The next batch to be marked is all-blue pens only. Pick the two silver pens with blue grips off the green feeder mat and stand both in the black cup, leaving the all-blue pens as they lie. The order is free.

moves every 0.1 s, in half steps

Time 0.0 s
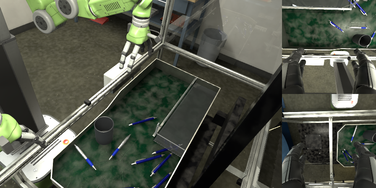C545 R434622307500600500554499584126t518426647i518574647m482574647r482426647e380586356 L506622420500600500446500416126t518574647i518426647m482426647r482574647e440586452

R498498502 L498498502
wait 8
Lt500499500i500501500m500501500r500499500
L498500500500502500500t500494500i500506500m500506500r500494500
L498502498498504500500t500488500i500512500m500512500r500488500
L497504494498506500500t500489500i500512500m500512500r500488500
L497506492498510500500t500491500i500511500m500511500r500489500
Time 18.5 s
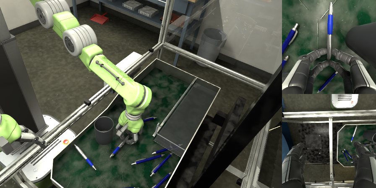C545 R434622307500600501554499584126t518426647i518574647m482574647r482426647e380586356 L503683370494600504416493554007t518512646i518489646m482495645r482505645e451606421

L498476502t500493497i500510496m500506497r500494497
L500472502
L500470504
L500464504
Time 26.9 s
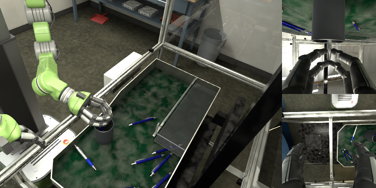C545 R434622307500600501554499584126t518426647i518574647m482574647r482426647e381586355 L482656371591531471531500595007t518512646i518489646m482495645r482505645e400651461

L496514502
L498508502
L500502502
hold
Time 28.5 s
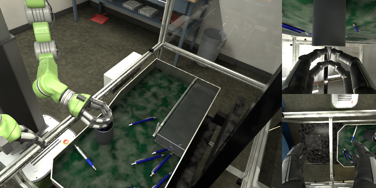C545 R434622307500600501554499584126t518426647i518574647m482574647r482426647e381586355 L483658371591531471531500595007t518512646i518489646m482495645r482505645e400651461

L502506500
hold
hold
Lt500494498i500507498m500505498r500495498
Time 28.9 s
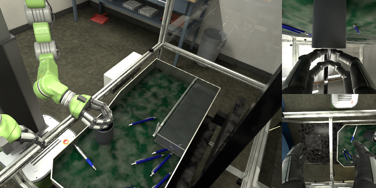C545 R434622307500600501554499584126t518426647i518574647m482574647r482426647e381586355 L483659371591531471531500595007t518512646i518489646m482495645r482505645e400651461

Lt500498499i500502499m500501499r500499499
Lt500501500i500499500m500499500r500501500
Lt500502500i500499500m500498500r500502500
Lt500502500i500498500m500498500r500502500
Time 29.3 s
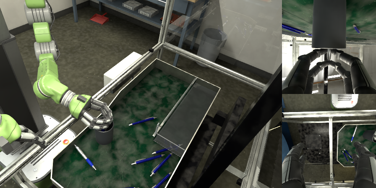C545 R434622307500600501554499584126t518426647i518574647m482574647r482426647e381586355 L483659371591531471531500595011t518513647i518487647m482494645r482506645e400651461

Lt500502500i500498500m500497500r500503500
Lt500505500i500494500m500491501r500509501
Lt500508500i500492500m500487501r500513501
Lt500506500m500488501r500512501
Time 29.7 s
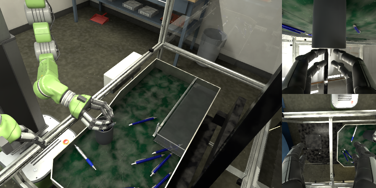C545 R434622307500600501554499584126t518426647i518574647m482574647r482426647e381586355 L483659371591531471531500595023t518520647i518481647m482484646r482516646e400651461

Lr500508501
Lt500501500m500496501
hold
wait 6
L498494504
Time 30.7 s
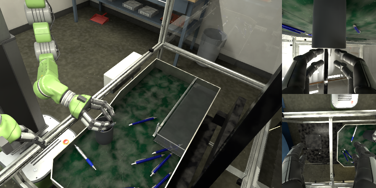C545 R434622307500600501554499584126t518426647i518574647m482574647r482426647e381586355 L483659371591531471531500595028t518522647i518478647m482478647r482521646e400651461

L497490506
L495486506
L495484506
L496480504500498502500
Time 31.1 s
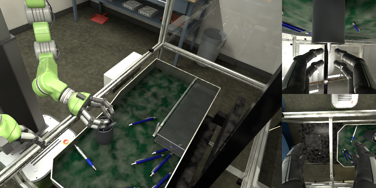C545 R434622307500600501554499584126t518426647i518574647m482574647r482426647e381586355 L482656371591531471531500595028t518522647i518478647m482478647r482521646e400651461

L496476504502496504500
L496472504502494504500
L496470502501492506500
L496470502503490510500
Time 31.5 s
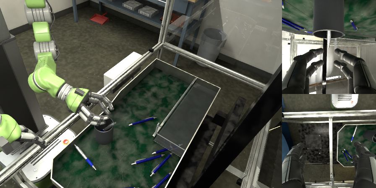C545 R434622307500600501554499584126t518426647i518574647m482574647r482426647e381586355 L481651372590535475526500596028t518522647i518478647m482478647r482522646e400649458

L496472502504486515500
L496478502504482517500
L496480502504478519500
L496486502503476523500
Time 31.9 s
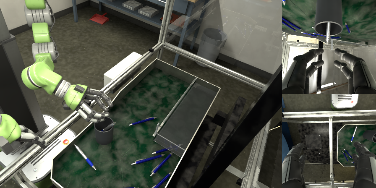C545 R434622307500600500554499584126t518426647i518574647m482574647r482426647e381586355 L480647372588546488513500599028t518522647i518478647m482478647r482522646e403646449

L494488499501476524500
L494492499501474524500
L494492497501474524500
L493492495499474524500
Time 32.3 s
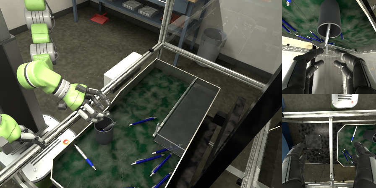C545 R434622307500600500554499584126t518426647i518574647m482574647r482426647e380586355 L479646371579561504495500600028t518522647i518478647m482478647r482522646e407639438

L491494495497472524500
L490494497497472524500
L490494497495472524500
L492494497496472522500
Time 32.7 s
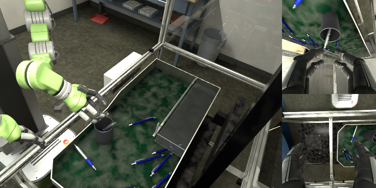C545 R434622307500600500554499584126t518426647i518574647m482574647r482426647e380586356 L477646370566573517475500597028t518522647i518478647m482478647r482522646e411631428

L493494495494472521500
L491494495494472521500
L491496495492472521500
L491496495492470519500
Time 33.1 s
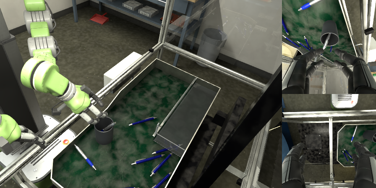C545 R434622307500600501554499584126t518426647i518574647m482574647r482426647e380586356 L475645369551583525456500590028t518522647i518478647m482478647r482522646e415621422

L491496495490470517500
L489496495488470517500
L490496497488470517500
L490496497488470515500
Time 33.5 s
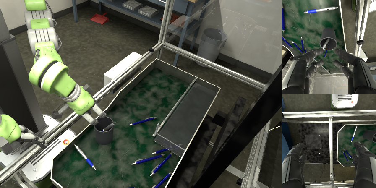C545 R434622307500600501554499584126t518426647i518574647m482574647r482426647e380586356 L472645367535589528437500578028t518522647i518478647m482478647r482522646e419610418

L488498497488470515500
L489500495487470513500
L487500494487470513500
L487500494487468511500
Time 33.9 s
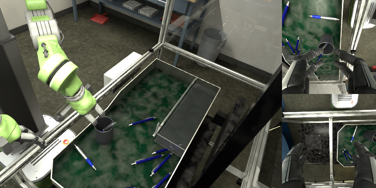C545 R434622307500600501554499584126t518426647i518574647m482574647r482426647e380586356 L469645365521594526422500562028t518522647i518478647m482478647r482522646e422602418

L489500495487468511500
L489504495487468509500
L487504492487468507500
L485506490487468507500
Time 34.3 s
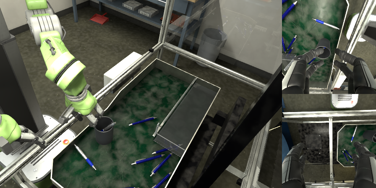C545 R434622307500600501554499584126t518426647i518574647m482574647r482426647e380586356 L466646363510597521409500542028t518522647i518478647m482478647r482522646e424597418

L487506490487468505500
L485508490487468505500e506508501
L485510492487468505500
L487512494490468503500
